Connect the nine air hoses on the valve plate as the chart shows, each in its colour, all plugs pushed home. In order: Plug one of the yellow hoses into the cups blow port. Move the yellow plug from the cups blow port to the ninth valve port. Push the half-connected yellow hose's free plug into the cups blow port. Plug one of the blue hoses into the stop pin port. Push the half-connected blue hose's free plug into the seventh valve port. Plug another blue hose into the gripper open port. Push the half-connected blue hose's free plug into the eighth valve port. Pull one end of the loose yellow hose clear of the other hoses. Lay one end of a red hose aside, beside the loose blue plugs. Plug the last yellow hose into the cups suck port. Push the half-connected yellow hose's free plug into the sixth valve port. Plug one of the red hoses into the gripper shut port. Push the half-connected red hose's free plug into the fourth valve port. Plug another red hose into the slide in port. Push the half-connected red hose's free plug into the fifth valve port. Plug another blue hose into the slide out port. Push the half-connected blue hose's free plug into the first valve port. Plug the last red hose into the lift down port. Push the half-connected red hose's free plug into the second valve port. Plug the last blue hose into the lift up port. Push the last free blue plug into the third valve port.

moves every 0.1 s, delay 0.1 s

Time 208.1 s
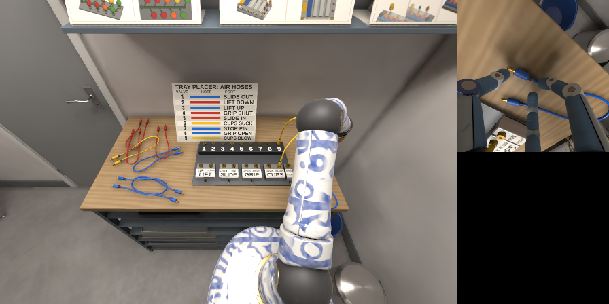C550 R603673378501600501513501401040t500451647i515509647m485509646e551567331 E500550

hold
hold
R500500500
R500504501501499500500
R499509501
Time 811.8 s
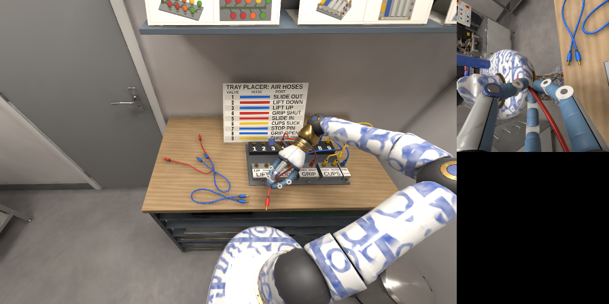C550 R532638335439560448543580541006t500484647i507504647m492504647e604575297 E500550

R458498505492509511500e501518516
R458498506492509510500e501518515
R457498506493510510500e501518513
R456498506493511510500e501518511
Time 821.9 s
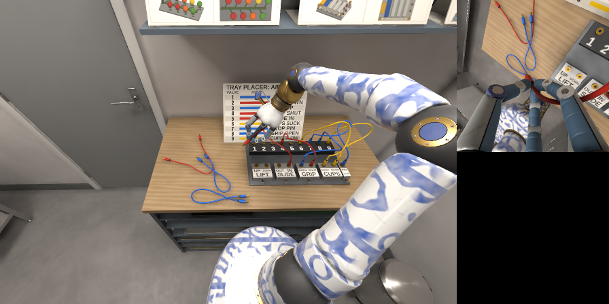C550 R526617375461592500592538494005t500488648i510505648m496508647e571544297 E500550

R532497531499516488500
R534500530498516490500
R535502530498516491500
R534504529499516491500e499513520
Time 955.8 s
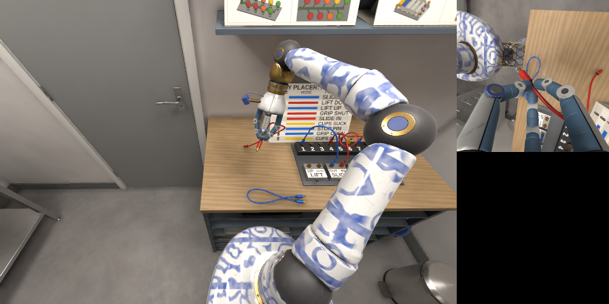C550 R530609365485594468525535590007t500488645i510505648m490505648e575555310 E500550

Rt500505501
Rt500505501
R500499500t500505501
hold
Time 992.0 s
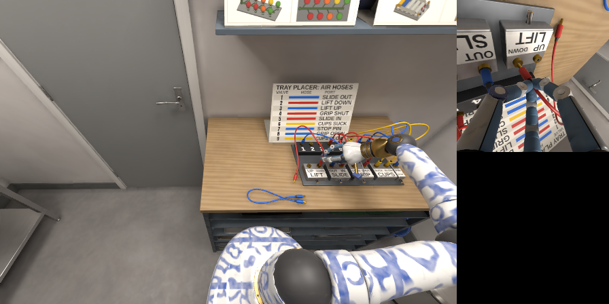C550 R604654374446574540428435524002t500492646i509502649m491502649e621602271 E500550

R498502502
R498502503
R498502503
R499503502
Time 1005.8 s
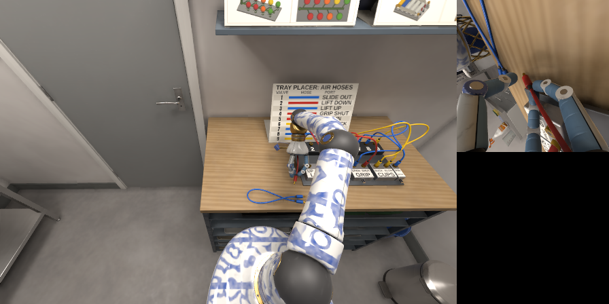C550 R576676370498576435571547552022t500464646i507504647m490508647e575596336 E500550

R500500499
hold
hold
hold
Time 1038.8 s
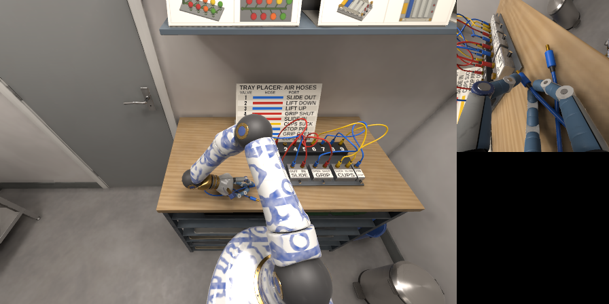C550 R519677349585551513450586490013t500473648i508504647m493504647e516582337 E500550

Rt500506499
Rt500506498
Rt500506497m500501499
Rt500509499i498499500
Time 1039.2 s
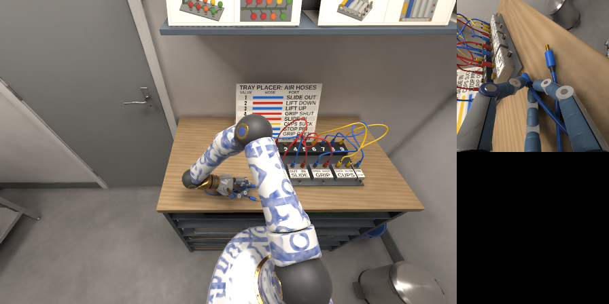C550 R519677349585551513450586490008t500481647i507505647m493504647e516582337 E500550

Rt500506501i498498499m501500499
Rt500504501i497497498m502499499
Ri496496497m503498499
Rm503497499
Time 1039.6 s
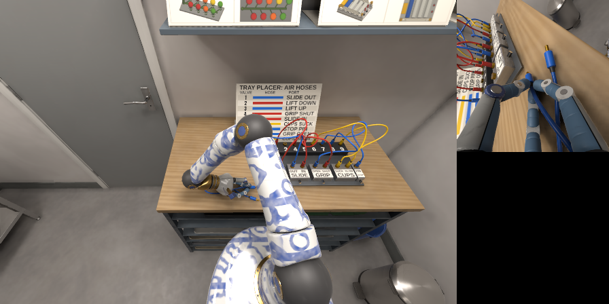C550 R519677349585551513450586490005t500487647i507505647m492505647e516582337 E500550

Ri496495496m504496499
Rm504495499
hold
hold
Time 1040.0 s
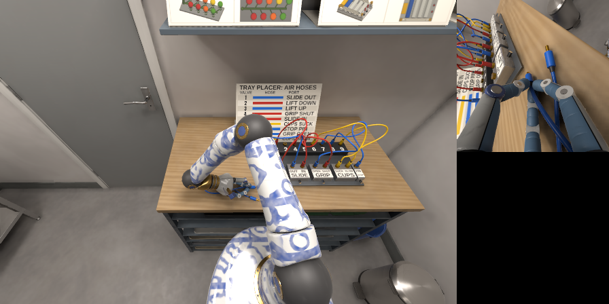C550 R519677349585551513450586490004t500485648i508503646m493503647e516582337 E500550

hold
R495482503499501504500e510485496
R490465506499502508500e517470490
R488456507499502509500e519465486
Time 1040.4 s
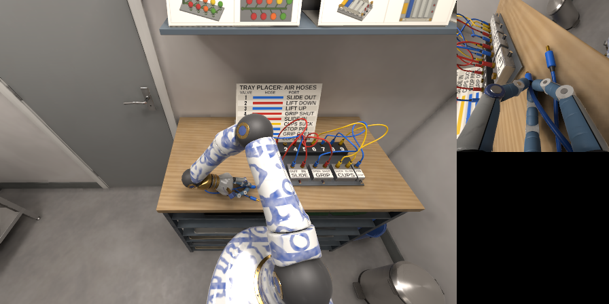C550 R517672350583555512446584490004t500485648i508503646m493503647e520575335 E500550

R487456508498502509500
R486456509498502509500
R485458509499503509500
R483459511499503508500
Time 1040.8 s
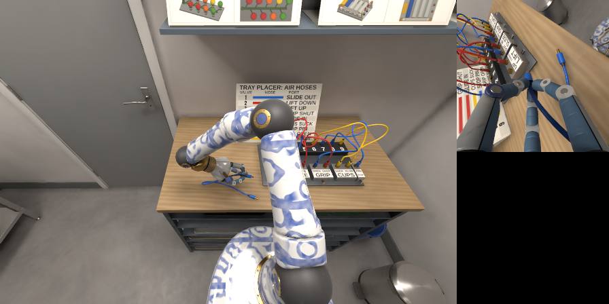C550 R511654353575566508435575490005t500485648i508503646m493503648e526562328 E500550

R483460513499503508500e507485489
R482460514500503508500e506488491
R482461514500503508500
R482460514499503508500
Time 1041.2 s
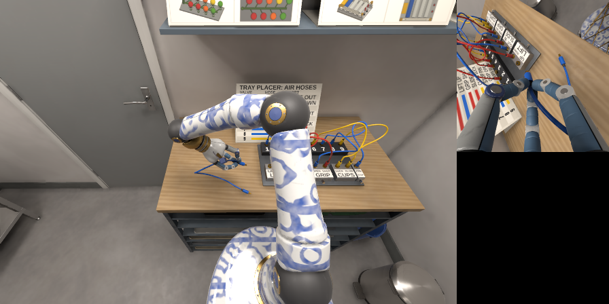C550 R503637358566575505426566493005t500485648i508503646m493503648e528556324 E500550

R483460514499503508500
R484459514500503508500e493490489
R486458514500503508500
R488457514500503509500e493492490
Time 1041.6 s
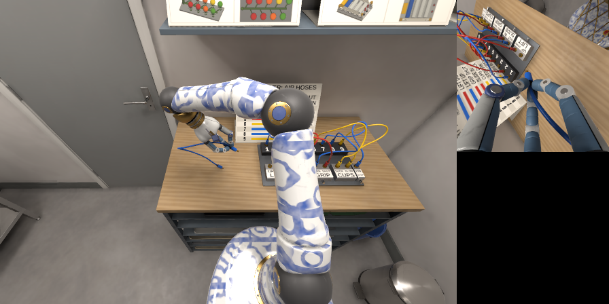C550 R495620364557582501418557495005t500485648i508503646m493503648e526553320 E500550

R491457515500503509500e492494492
R493456514501503509500e490495493
R493458513501503508500e489498495
R495467511500502507500i499502501m499503499e489503500
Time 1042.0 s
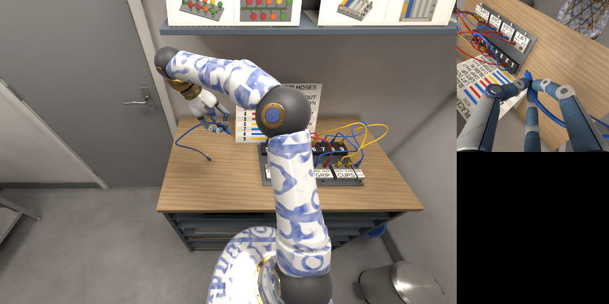C550 R491601370545589499411545499005t500485648i508503646m493503648e522551317 E500550

R496476510500502505500i499503501m497505500e491506503
R498488506i498504501m498505500
Ri498501501m501500499
Ri498498500m503497498
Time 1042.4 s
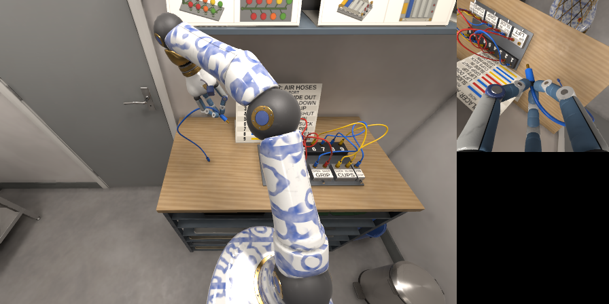C550 R489593373539592497408539501008t500487647i507507647m489508648e520553318 E500550

Ri498495499m504496498
hold
hold
hold
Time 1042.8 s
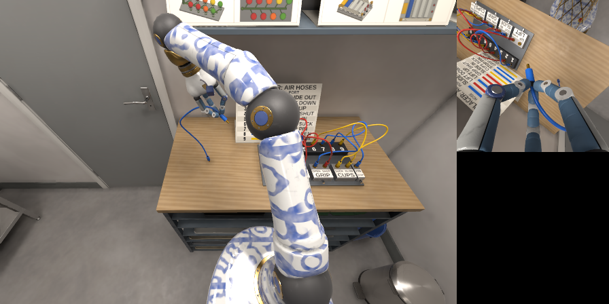C550 R489593373540592498408540501006t500487647i507506648m490507648e520553318 E500550

hold
hold
Ri500498499m501499499
Ri503498499m503498498
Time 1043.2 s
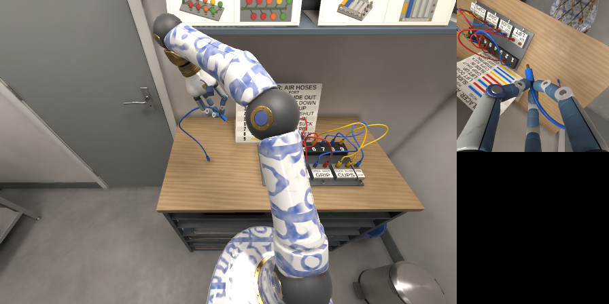C550 R489593373540592498408540501006t500487647i507505648m490506648e520553318 E500550

Ri505498500
Ri505497500
Ri502497499
Ri498499499
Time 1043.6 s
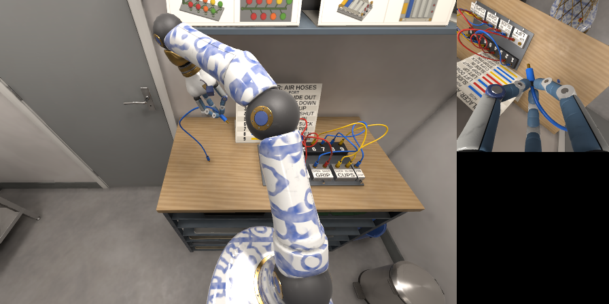C550 R489593373540592498408540501008t500487647i511503648m491507648e520553318 E500550

Ri494501498
Ri490502498
Ri490503497
Ri490503497
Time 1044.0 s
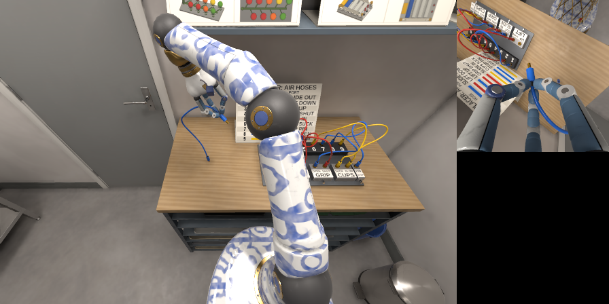C550 R489593373540592498408540501007t500487647i508505647m491507648e520553318 E500550

Ri491500497
Ri493496497m503497499
Ri496493497
hold
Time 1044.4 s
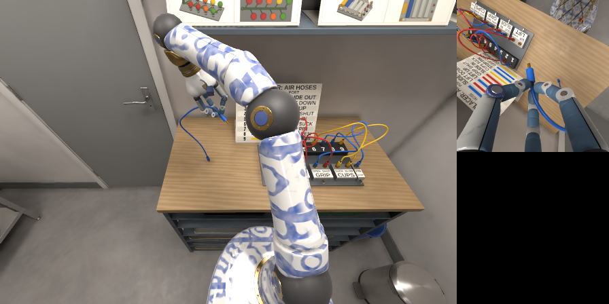C550 R489593373540592498408540501006t500487647i504507647m490506648e520553318 E500550

hold
R500499500
R500498500
hold
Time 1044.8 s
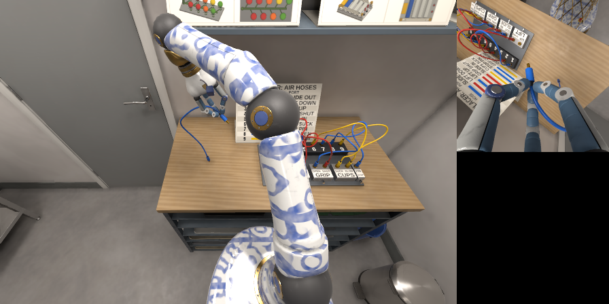C550 R489593373540592498408540501006t500486647i505506647m490505648e519553318 E500550

hold
R500500500
hold
hold
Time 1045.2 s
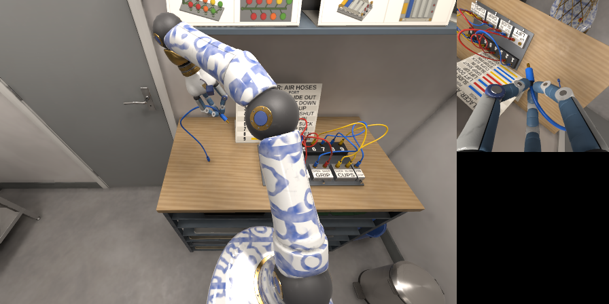C550 R489593373540592498408540501006t500486647i505506647m490505648e519553318 E500550

hold
hold
hold
R511514501500499501500
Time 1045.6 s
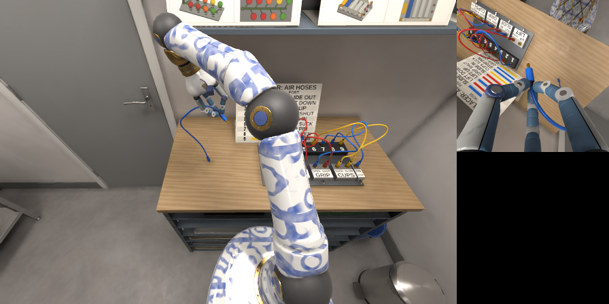C550 R489593373540592498408540501006t500486647i505506647m490505648e519553318 E500550

R521529500500498502500
R526536499500499503500
R524535499500499503500
R525534499500498504500
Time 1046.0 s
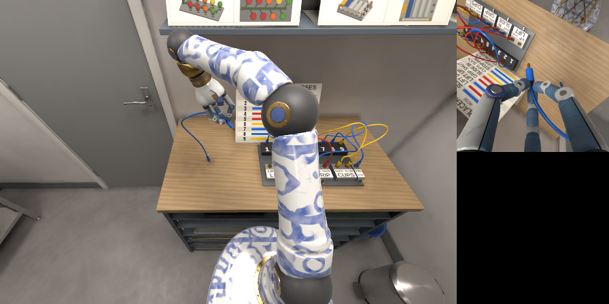C550 R497605374537593498407537500006t500486648i505506647m490505648e530548315 E500550

R527532499500498505500
R530530498500498506500
R531530497500498507500
R533528496500497509500e529493487
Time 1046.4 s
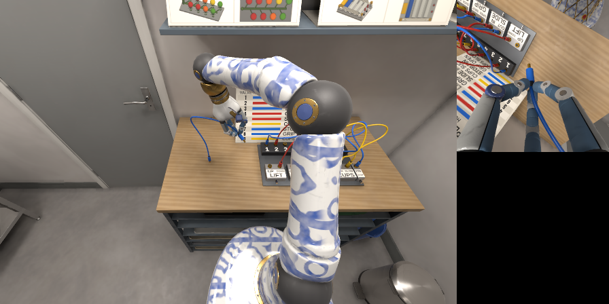C550 R509619373531595499405531497006t500486648i505506647m490505648e540544311 E500550

R534526496499497510500
R534525497499497510500
R532526498500498510500
R532527499500498512500
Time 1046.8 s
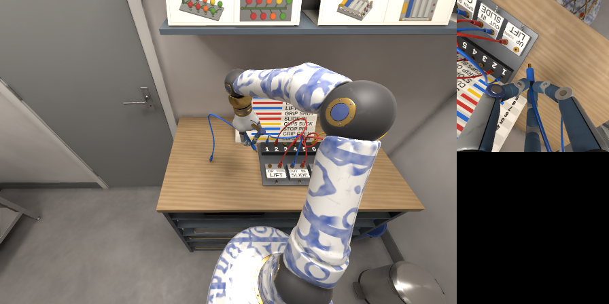C550 R523630372518598500402518493005t500486648i505505647m490505648e552543306 E500550

R533526499499498514500
R534526498499498516500
R533526497499498516500
R529521497499498514500
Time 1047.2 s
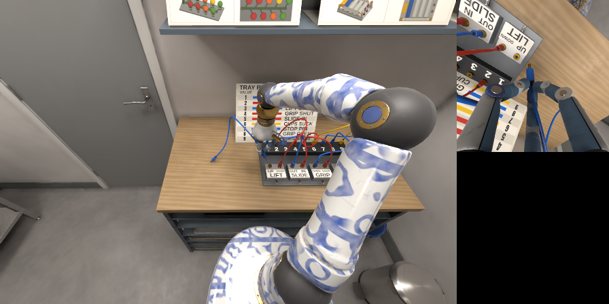C550 R536642371497600499401497490005t500486648i505505647m490505648e566546304 E500550

R522515499500498511500
R511507499500499506500
hold
R500500500
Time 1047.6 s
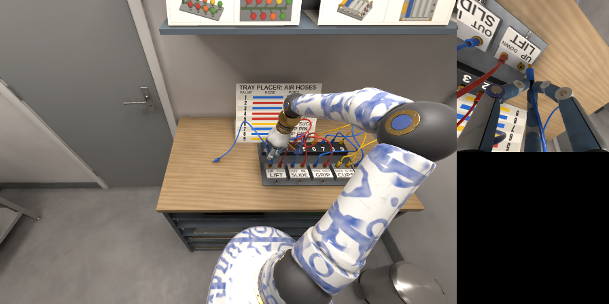C550 R543647370484599498402484488005t500486648i505505647m490505648e573549303 E500550

hold
hold
hold
hold
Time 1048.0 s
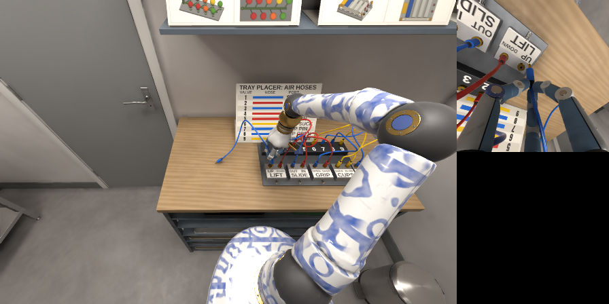C550 R544647370484599498402484488005t500486648i505505647m490505648e573549303 E500550

hold
hold
hold
hold
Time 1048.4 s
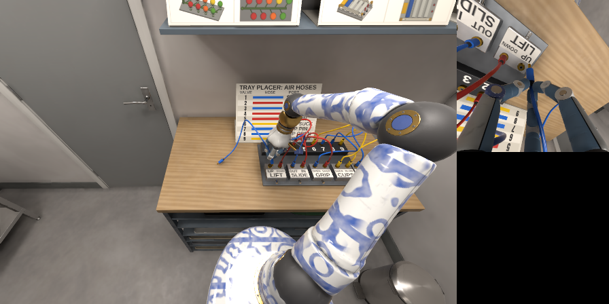C550 R544647370484599498402484488005t500486648i505505647m490505648e573549303 E500550

hold
R502501501507502503500e508497489
R503502503514503507500
R505502503518504509500
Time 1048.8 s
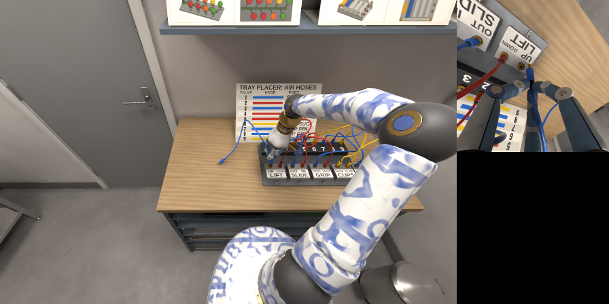C550 R544648371482598504402482488005t500486648i505505647m490505648e576548299 E500550

R505503504518504509500
R504503504515503507500
R504503503511502505500
R502501502506501503500
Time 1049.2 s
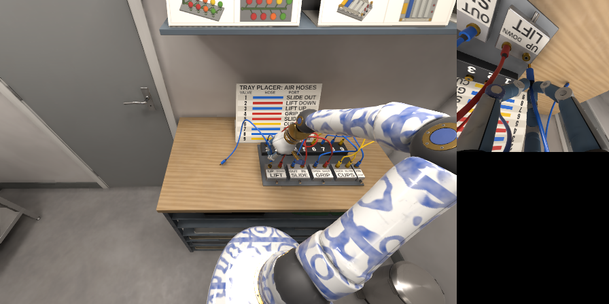C550 R545649373472592527404475488005t500486648i505505647m490505648e581547291 E500550

hold
R500500500
hold
hold
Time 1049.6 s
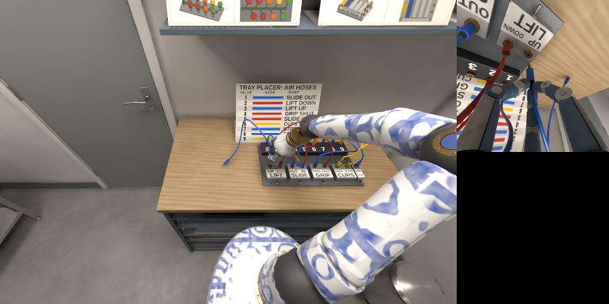C550 R545650373471591531404473488005t500486648i505505647m490505648e582548291 E500550

hold
hold
hold
R502508498
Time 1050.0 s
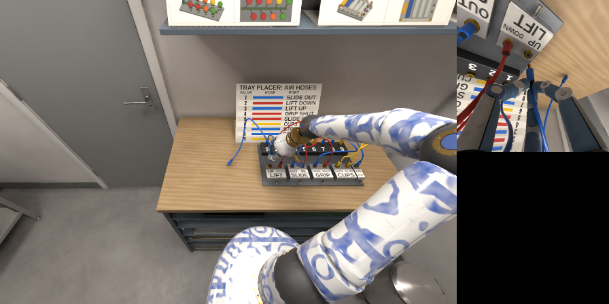C550 R545650373471591530404473488005t500486648i505505647m490505648e582548291 E500550

R504514496
R503511496
hold
hold
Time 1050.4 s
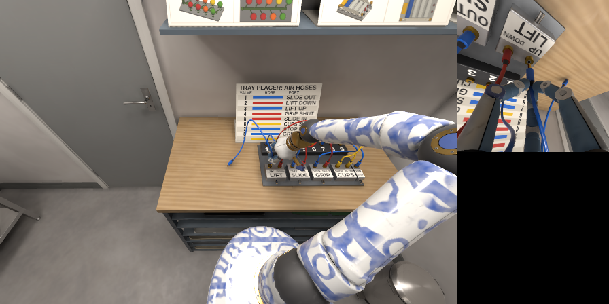C550 R546654372471591531404473488005t500486648i505505647m490505648e583549291 E500550

hold
hold
hold
hold
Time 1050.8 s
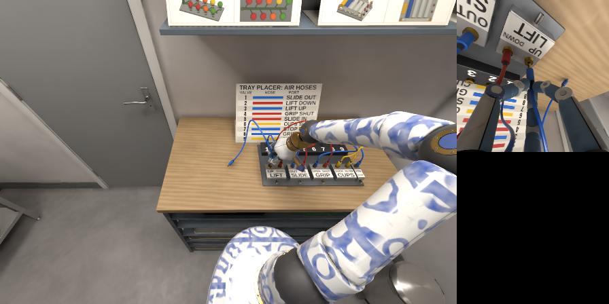C550 R546653372471591531404473488005t500486648i505505647m490505648e583549291 E500550

R500502501
R500504502
R499505502
R498504503
R499503502
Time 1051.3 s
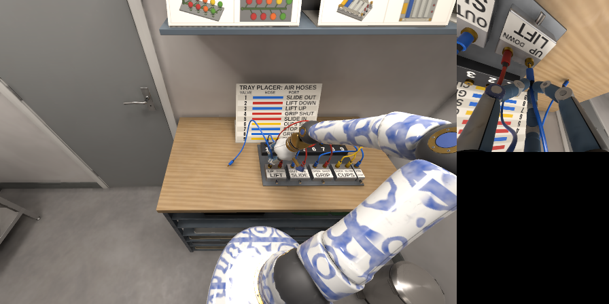C550 R546655373471591530404473488005t500486648i505505647m490505648e583550293 E500550

hold
hold
hold
hold
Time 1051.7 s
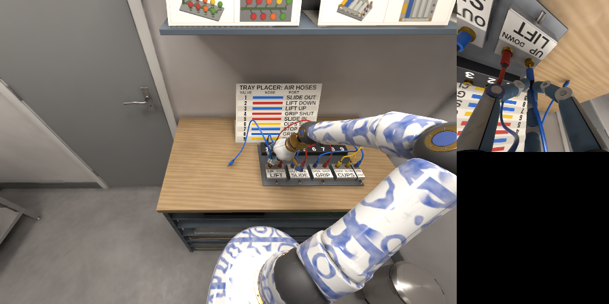C550 R546656373471591531404473488005t500486648i505505647m490505648e583550294 E500550

hold
R499500500
R499501501
R499503502
R499503502
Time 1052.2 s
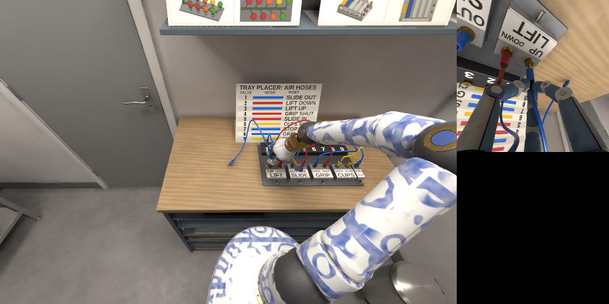C550 R546656373471591531404473488005t500486648i505505647m490505648e583550294 E500550

R499503503
R499503502
R499503502
R500503501
